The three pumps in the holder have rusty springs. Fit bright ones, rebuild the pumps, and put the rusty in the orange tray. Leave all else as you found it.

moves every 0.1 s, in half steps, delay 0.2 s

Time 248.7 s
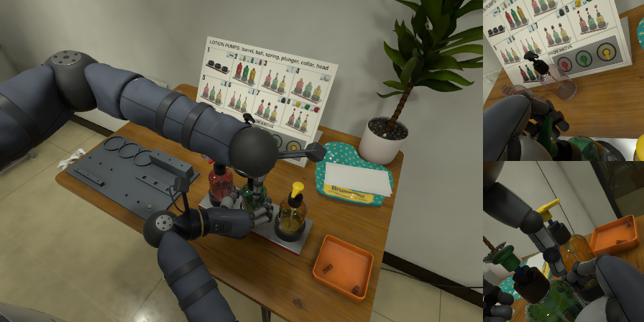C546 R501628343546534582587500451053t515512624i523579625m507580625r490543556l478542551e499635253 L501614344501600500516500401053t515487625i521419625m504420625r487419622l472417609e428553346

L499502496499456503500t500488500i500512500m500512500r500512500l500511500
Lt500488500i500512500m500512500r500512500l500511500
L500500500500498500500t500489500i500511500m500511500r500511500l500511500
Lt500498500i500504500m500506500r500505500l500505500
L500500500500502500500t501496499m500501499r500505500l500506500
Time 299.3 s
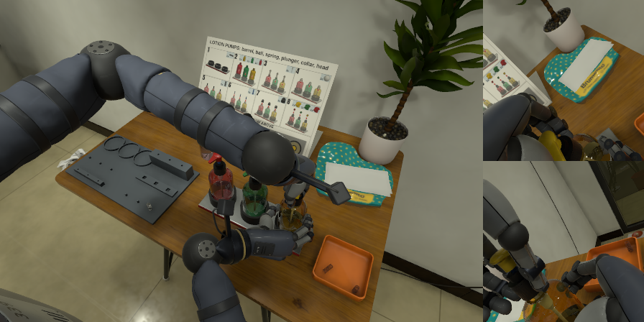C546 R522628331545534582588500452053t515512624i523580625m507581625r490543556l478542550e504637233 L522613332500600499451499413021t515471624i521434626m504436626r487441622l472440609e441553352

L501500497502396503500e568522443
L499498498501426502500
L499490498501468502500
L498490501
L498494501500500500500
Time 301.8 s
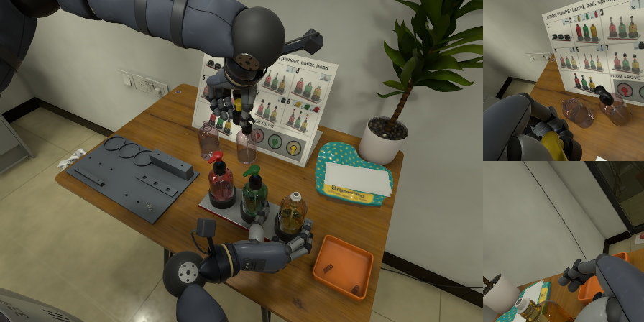C546 R517617321546522586588500453073t515502624i524590626m507591626r490541564l478540557e505637226 L491581362500600500539500408021t515471624i522434626m504437625r487441622l472440609e422517350

R499486498 L423476574e421502509
R499496498503500498500l501500501 L422476572t502477492i498518494m501509496e423504505
L424476571t503475491i498519493m501510496e426506502
L424476571t503473491i498520493e431508498
L424476571t503477492i499518494m501509496e435510498
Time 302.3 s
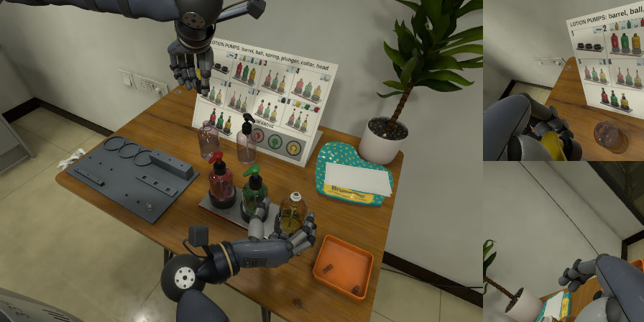C546 R516609321545509589589500455072t515503624i524590626m507590625r490541566l478539559e508637226 L471575382500600500539500408021t514471624i522434626m504436625r487441622l472440609e400517353

L424476571t503474491i499519493e439510496
L426478567t504472490i499519493m501510496e447518498
L434480560e457522499
L453486546e471514499
L471490530
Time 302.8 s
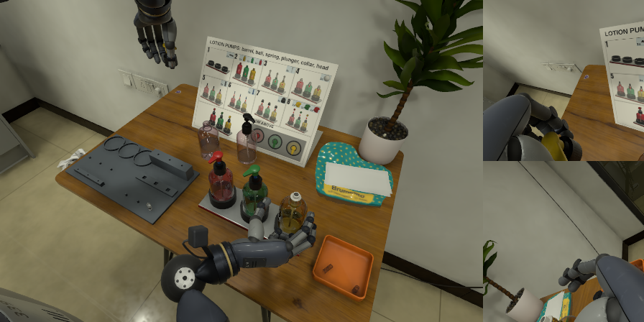C546 R516610321545508589589500455072t515503624i524590626m507590625r490541566l479539559e508637226 L450568401500600500539500408021t514472624i522435625m504437625r487441622l472440609e383520353

L487494513
R502500499 L497498502
hold
hold
hold
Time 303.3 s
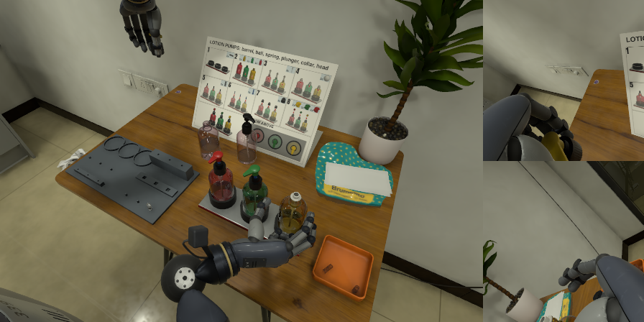C546 R516610321545508589589500455072t515503624i524590626m507590625r490541566l479539559e508637226 L443566408500600500539500408021t514472624i522435626m504437625r487441622l472440609e378522352

Rt500499500i499503500m499495499
Rt500494500i497508500m498475490
Rt500489500i494512499m499460473
Rt500487499i493512498m500463458
Rm503480466
Rt500496499
Rm500498493
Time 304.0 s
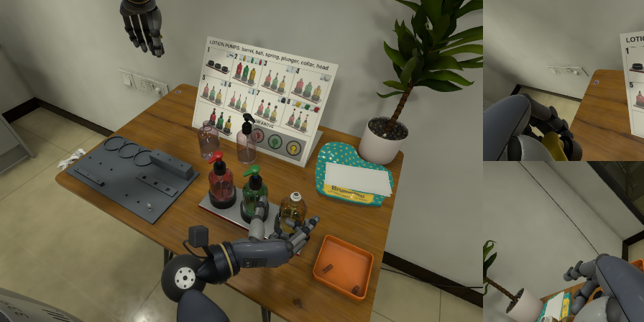C546 R516610321545508589589500455070t515492624i518603625m505550597r490541566l479539559e508637226 L443566408500600500539500408021t514472624i522435626m504437625r487441622l472440609e378522352

Rm500499494
Rt500503501i499496501
R501500502t500511501i499488501
R503502505t500511501i500488501
R505504508t500512500i500491499 Lt505472490i498520493
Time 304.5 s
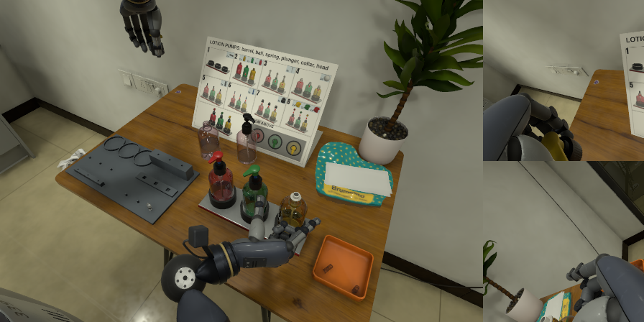C546 R516610321545508589589500455069t515489623i515603625m506543575r490541566l479539559e508637226 L443566408500600500539500408021t514472624i522435626m504437625r487441622l472440609e378522352

R507506512t500510500i500491500
R510506515t500512500i500489500
R512506519t500512500i500488500
R511506521t500511500i500489500
R512504523t500510500i500488500
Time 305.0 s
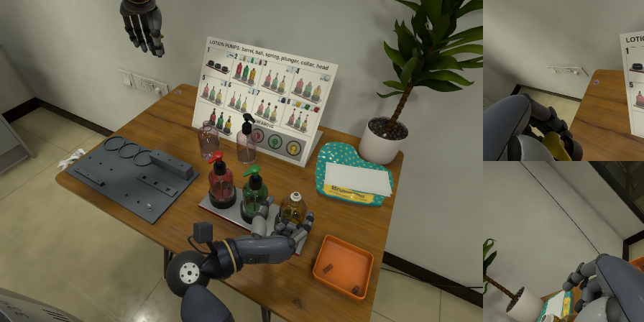C546 R518611323545508589589500455041t515507625i515584626m506543574r490541566l479539559e508637228 L443566408500600500539500408021t516472624i520435626m504437625r487441622l472440609e378522352

R513502525t500509500i500495500
R513502525t500501500 Lt501472490m500508497
R509502518t501509498i501487497m500500499r500500499l500500499
R505500511t500502500i500497500m500501500r500499500l500499500
Rt501510498i501491498m500501499r500500499
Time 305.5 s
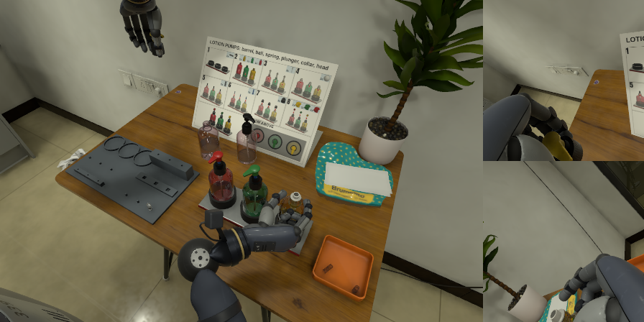C546 R521612330545508589589500455021t515522625i515571626m506543574r490541566l479539559e509636232 L443566408500600500539500408021t517472624i520435626m504438625r487441622l472440609e378522352

Rt502523493i503480493m500500497r500500497l500500498
Rt499499501i499503501m500500501r500501500l500501500
Rt499492502r500500501l500500501
Rt499490502i499513502
Rt500495501i500505501
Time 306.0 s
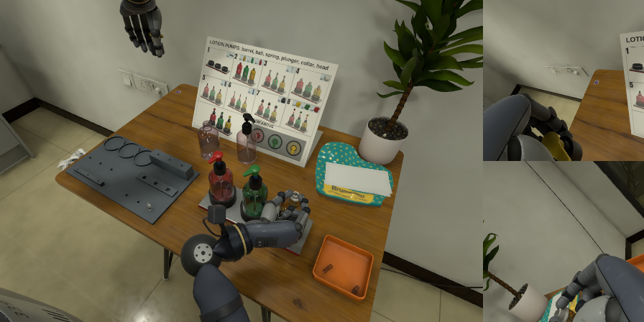C546 R522612331545508589589500455002t516533622i516558623m506543572r490540564l479539558e509636233 L443566408500600500539500408021t516472624i520435626m504437625r487441622l472440609e378522352

Rt500499500i500501500
hold
R501500502t500507500i500495500 Lt501472490m501509496
Rt500506500i500494500
Rt500505500i500494500
Rt500504500i500493500
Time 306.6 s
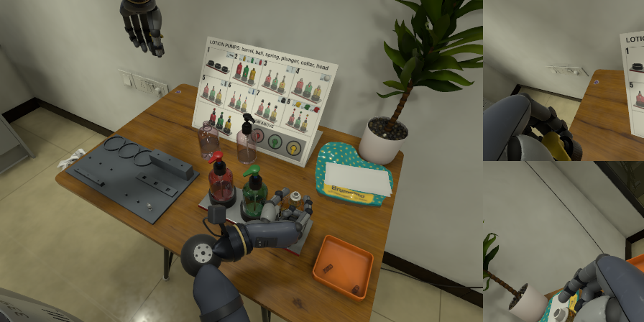C546 R522612331545508589589500455015t515526624i515568626m506544574r490540566l479539560e509636233 L443566408500600500539500408021t516472624i520435626m504437625r487441622l472440609e378522352

Rt500504500i501494500
Rt500504500i501493500
Rt499500500i501493500
Rt500503499i501495498m500500499
Rt500505498i501495497m500500497r500500498l500501498
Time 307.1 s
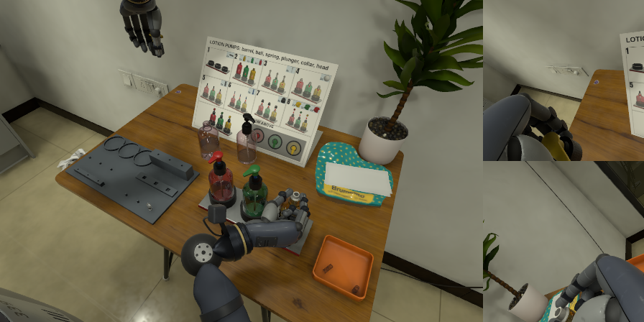C546 R522612331545508589589500455004t516533625i516559626m506544574r490540566l479539560e509636233 L443566408500600500539500408021t515472624i520435626m504437625r487441622l472440609e378522352

Rt500510498i500494498r500500497l501500497
Rm500500497l501500497
Rt500507499m500500497r500500497l500501498
R502496499
R502490499 Lt501472490
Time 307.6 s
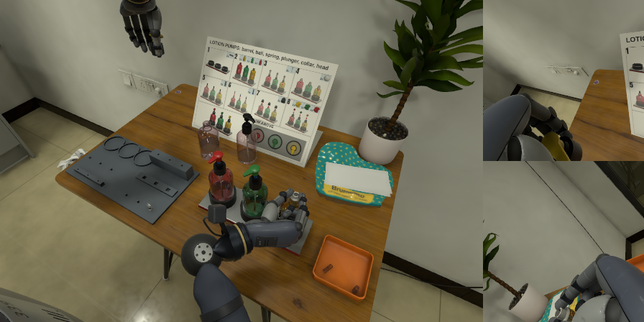C546 R522612331545508589589500455002t516534625i516558626m506544571r490540563l479539557e509636233 L443566408500600500539500408021t515472624i520435626m504437625r487441622l472440609e378522352

R500472500e507498512
R500456500500498500500
R500436500500494500500
R502418499500492500500
R502406499500490500500e511488536
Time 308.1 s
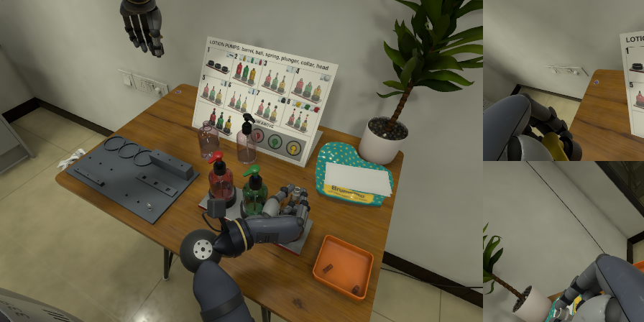C546 R522606331544508589590500456002t515534625i516557626m506544569r490540562l478540556e510635235 L443566408500600500539500408021t514472624i520435626m504437625r487441622l472440609e378523352

R503406498499490498500e515486543
R506416499500486496500e519486535
R513434502497482492500e534486517
R528474504493472481500
R544514506488464470500
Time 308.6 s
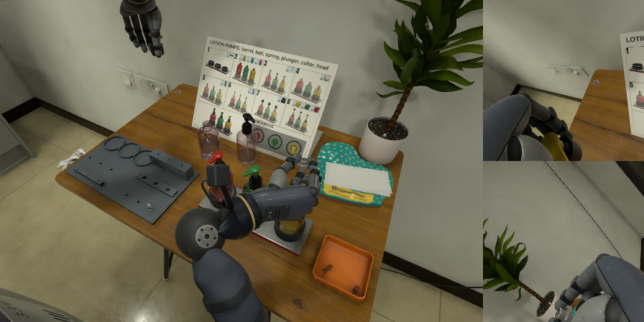C546 R523584331535509593593499465002t515534625i516557626m506544569r490540562l478540556e513633244 L443566408500600500539500408021t514472624i520435626m504437625r487441622l472440609e378523352

R554546507484458463500
R559558508484454458500i501493498m500500499r500501499l501500499
R560564510482452457500e631424378
R558566511481450458500e614410396
R558566511482450459500e589410416
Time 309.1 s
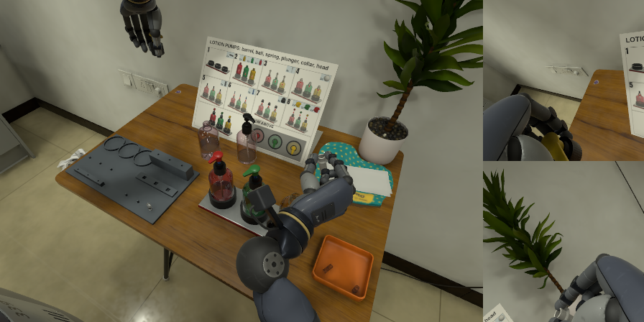C546 R533587334507514599595470498002t515534625i516557626m506544569r490541561l478540556e539626224 L443566408500600500539500408021t514472624i520435626m504437625r487441622l472440609e378522352

R560566510482452459500
R560564510481452458500
R557562509481452458500
R545556500481452458500
R530550488480452456500
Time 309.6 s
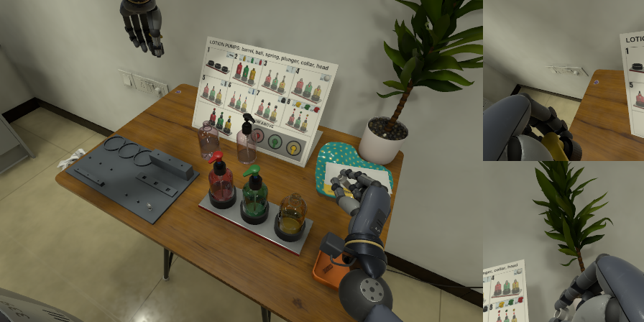C546 R546604336473534590568441543002t515533625i516557626m506544568r490541561l479540555e560605205 L443566408500600500539500408021t514472624i520435626m504437625r487441622l472440609e378523352

R513538471480452456500
R501526460481452458500
R494522457481452458500
R491520456481452458500
R490518457481452458500
